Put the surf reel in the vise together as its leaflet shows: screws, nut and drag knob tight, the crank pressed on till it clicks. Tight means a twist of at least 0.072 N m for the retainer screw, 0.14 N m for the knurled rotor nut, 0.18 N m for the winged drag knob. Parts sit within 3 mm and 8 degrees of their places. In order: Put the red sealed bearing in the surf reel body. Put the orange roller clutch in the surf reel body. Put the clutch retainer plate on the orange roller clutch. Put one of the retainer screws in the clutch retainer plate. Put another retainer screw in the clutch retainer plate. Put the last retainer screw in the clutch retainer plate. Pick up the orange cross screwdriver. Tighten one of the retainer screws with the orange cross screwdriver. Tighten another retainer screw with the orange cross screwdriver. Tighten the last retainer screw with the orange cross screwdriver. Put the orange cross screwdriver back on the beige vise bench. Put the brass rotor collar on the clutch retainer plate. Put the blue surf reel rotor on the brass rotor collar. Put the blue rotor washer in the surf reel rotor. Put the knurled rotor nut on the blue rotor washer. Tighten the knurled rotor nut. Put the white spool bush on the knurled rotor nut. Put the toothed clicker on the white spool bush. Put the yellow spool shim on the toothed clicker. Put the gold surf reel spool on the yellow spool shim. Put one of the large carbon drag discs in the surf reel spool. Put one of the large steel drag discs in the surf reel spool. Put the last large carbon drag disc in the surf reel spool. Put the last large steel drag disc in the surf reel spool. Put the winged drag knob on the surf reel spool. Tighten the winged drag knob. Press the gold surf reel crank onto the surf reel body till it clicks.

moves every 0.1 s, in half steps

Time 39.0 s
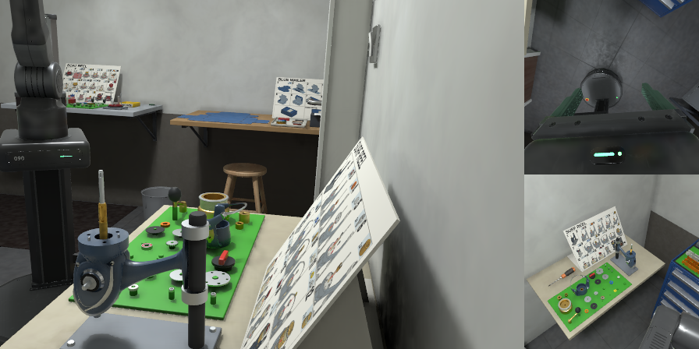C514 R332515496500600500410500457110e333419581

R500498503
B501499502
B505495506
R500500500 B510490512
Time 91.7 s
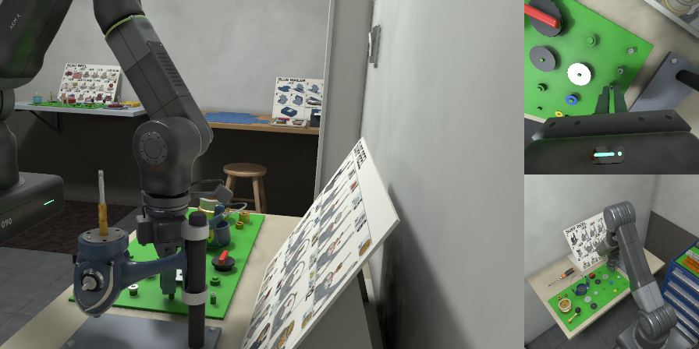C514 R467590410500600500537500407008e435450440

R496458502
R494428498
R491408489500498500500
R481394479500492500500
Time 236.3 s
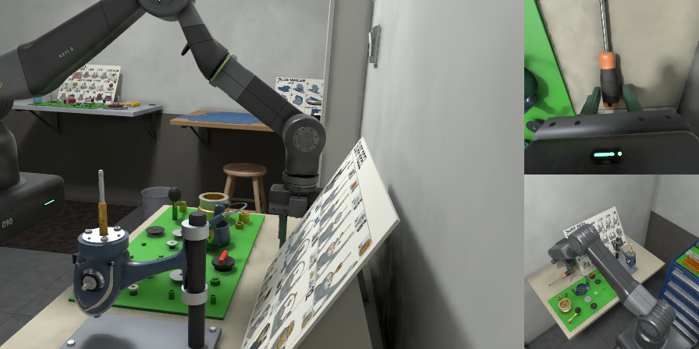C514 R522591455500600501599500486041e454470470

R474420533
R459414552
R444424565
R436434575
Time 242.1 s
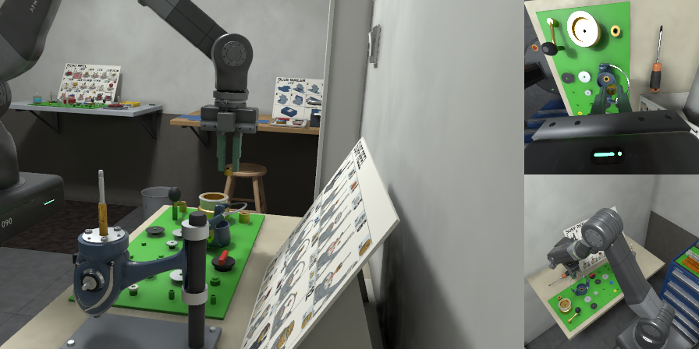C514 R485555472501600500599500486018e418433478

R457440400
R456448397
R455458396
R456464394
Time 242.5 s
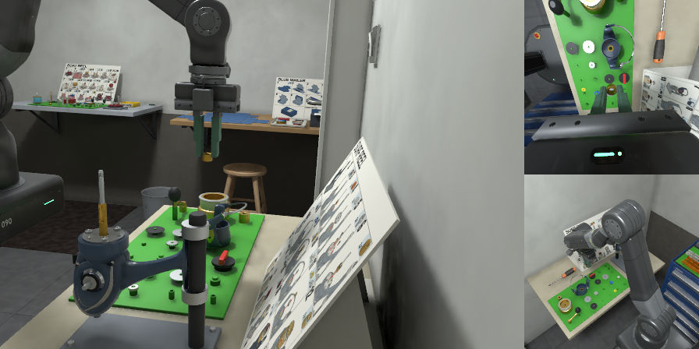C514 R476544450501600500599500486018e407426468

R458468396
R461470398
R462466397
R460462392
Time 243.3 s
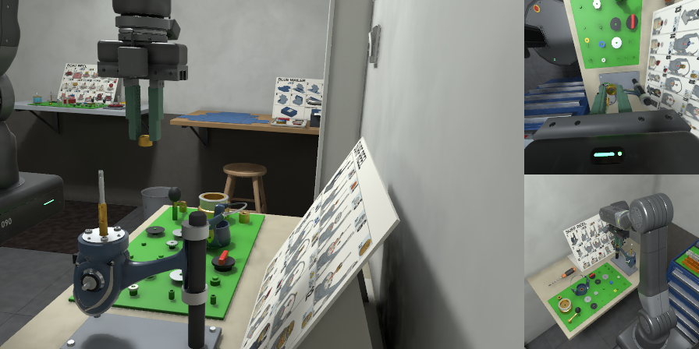C514 R459529404500600500599500486018e396423452

R460478405
R466488416
R479512445
R492532472
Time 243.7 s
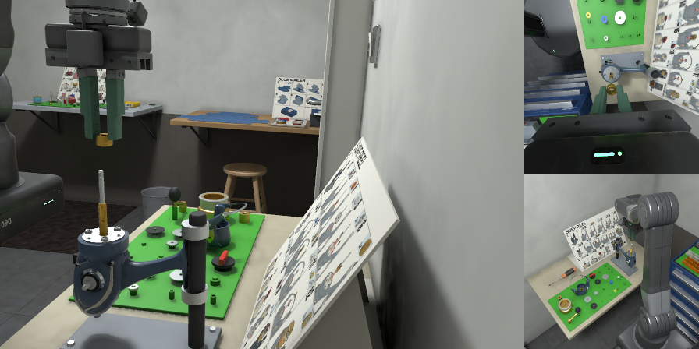C514 R452527386500600500599500486018e396424444

R497532492
R498518499
R499508502
hold
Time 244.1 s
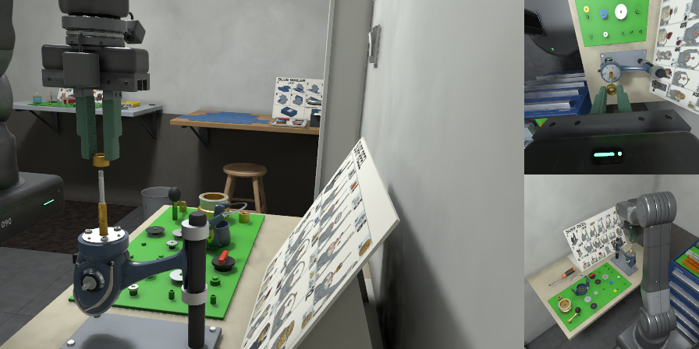C514 R452532385500600500599500486018e398425442

R497500503
hold
hold
R499498502
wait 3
R499498504
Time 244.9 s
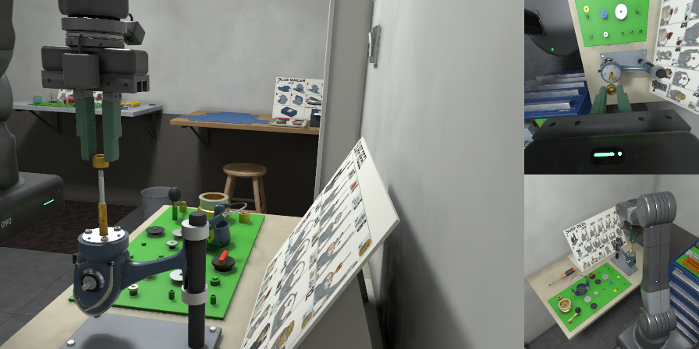C514 R452533385500600500599500486018e398425442

hold
hold
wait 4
R497516500
R496534499
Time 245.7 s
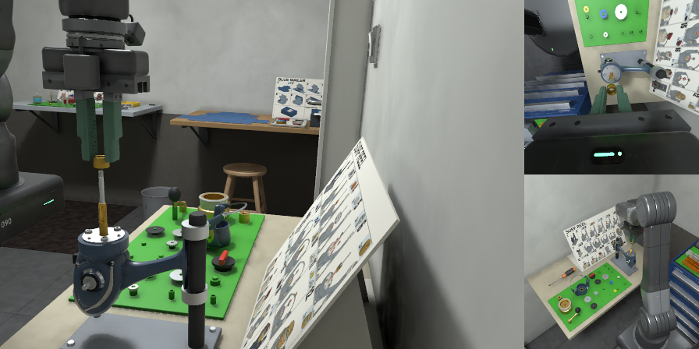C514 R452534385500600500599500486018e398426442

R496544499
R496542502
R497532503
R497518503
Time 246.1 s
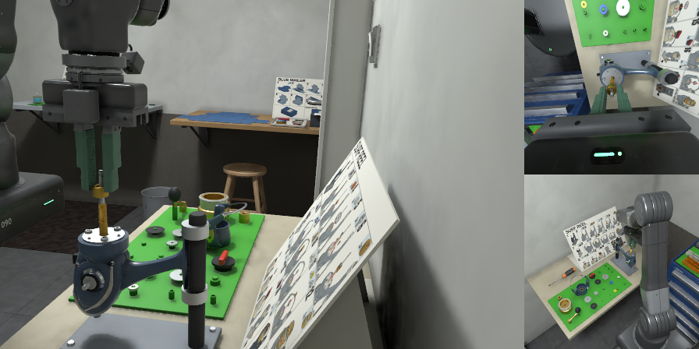C514 R452543385500600500599500486018e402428439

R497508503
R497504503
hold
hold
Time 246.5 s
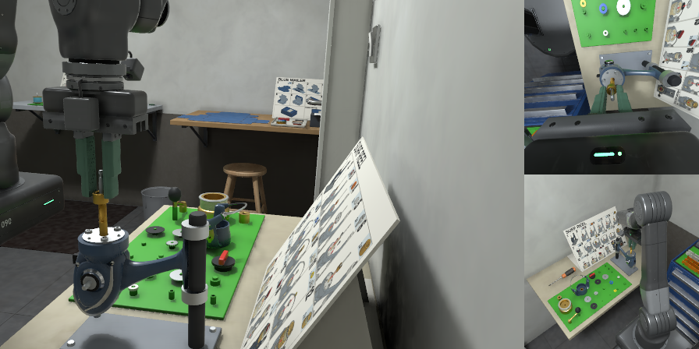C514 R451544385500600500599500486018e403428439

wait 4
R499500502
R502506501
R502510501
R499510502
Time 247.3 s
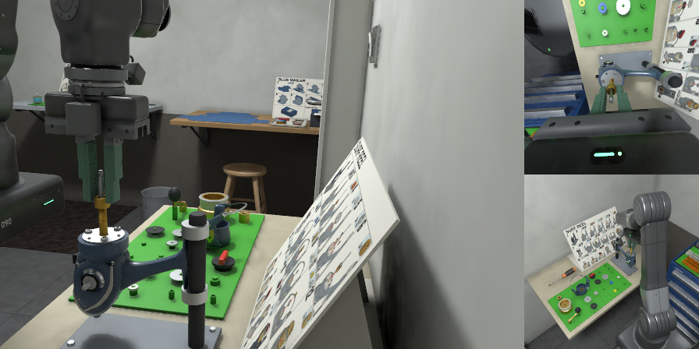C514 R452546385500600500599500486018e403429438

R497508500
R497508500
R497510500
R497510500
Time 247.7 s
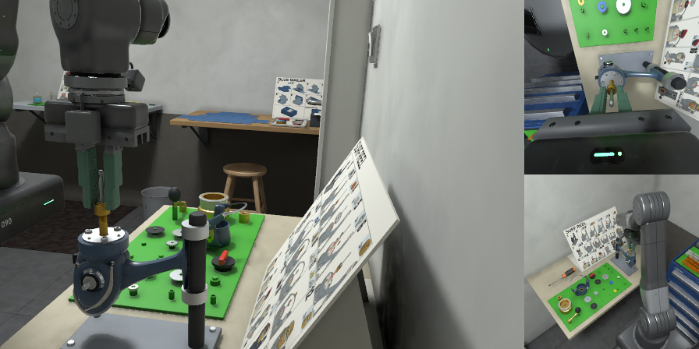C514 R452548385500600500599500486018e404430438

R499510502
R499510502
R499508502
R499508502
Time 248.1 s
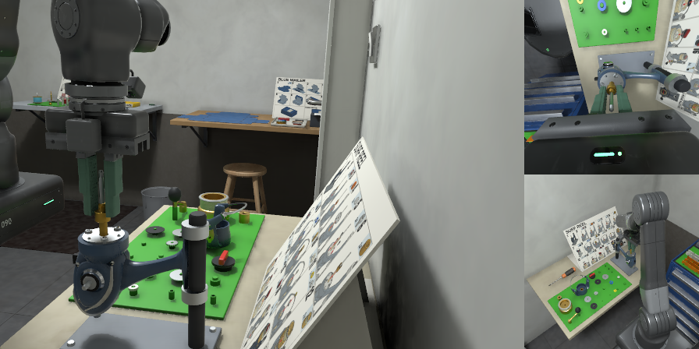C514 R452551385500600500599500486018e406430437

R499508502
R497510503
R497508503
R499508502
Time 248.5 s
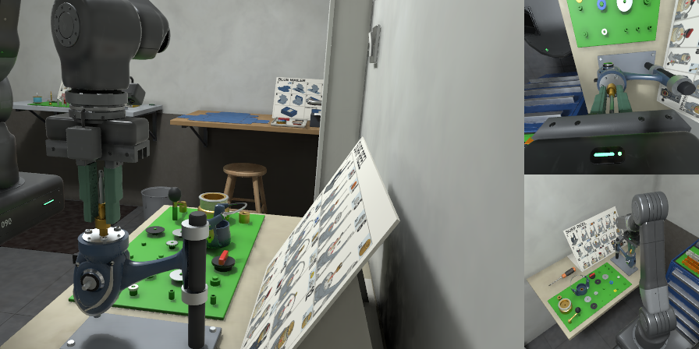C514 R452553385500600500599500486018e407431436

R499508502
R500510503
R500510503
R499508502
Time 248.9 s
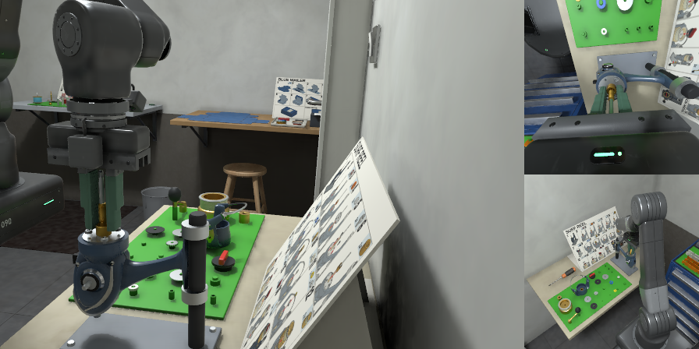C514 R452555385500600500599500486018e408432435

R499504502
R499498502
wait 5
R500498503500500500515
R500498503500500500509
hold
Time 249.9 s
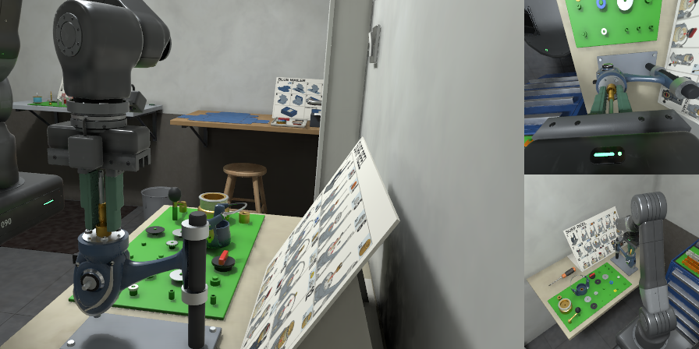C514 R452555385500600500599500486021e408432435

hold
R497498503
hold
R497488500
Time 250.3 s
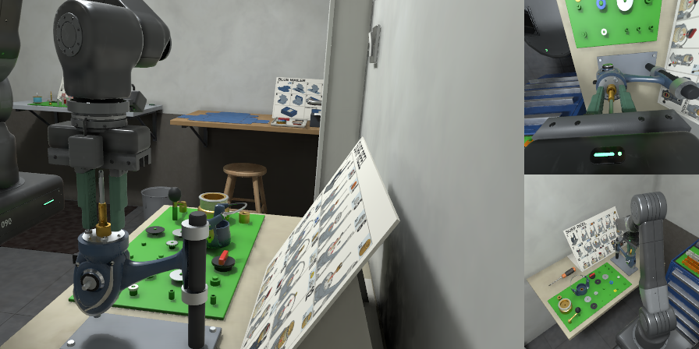C514 R452555385500600500599500486027e408432435

R497466497
R497438500
R499408504
R506404524500500500513
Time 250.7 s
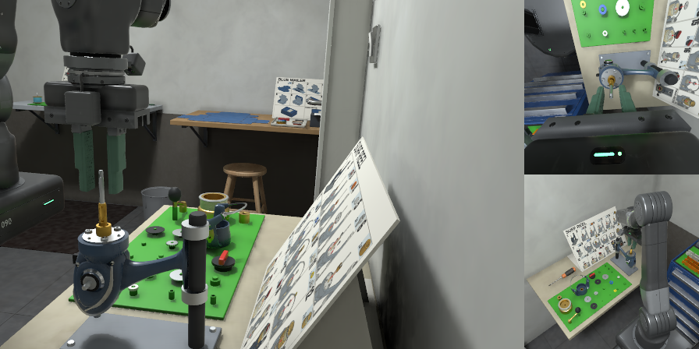C514 R452543385500600500599500486027e402428440

R519434561
R530478594500500500527
R537518608
R540540610501498498521
